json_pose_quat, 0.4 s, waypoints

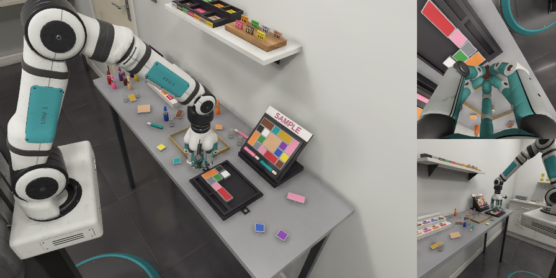R 498 76 79, -1 1 -100, -23 97 1, 14, tips 0 -16 146, 19 -5 147, 7 10 143, -9 14 146, -14 -4 145. Base. Camera 278 -606 826, 25 70 -67, 94 -34 0
{"arm": {"position": [0.498, 0.076, 0.079], "rotation": [0.003, 0.118, -0.993, -0.004], "gripper": 0.014, "thumb": [0.000, -0.016, 0.146], "index": [0.019, -0.005, 0.147], "middle": [0.007, 0.010, 0.143], "ring": [-0.009, 0.014, 0.146], "little": [-0.014, -0.004, 0.145]}, "base": [0.000, 0.000, 0.000]}

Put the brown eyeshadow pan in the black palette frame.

{"arm": {"position": [0.541, -0.034, 0.071], "rotation": [-0.001, 0.135, -0.991, 0.000], "gripper": 0.000, "thumb": [0.000, -0.012, 0.144], "index": [0.011, -0.004, 0.143], "ring": [-0.005, 0.008, 0.142], "little": [-0.009, -0.003, 0.143]}}
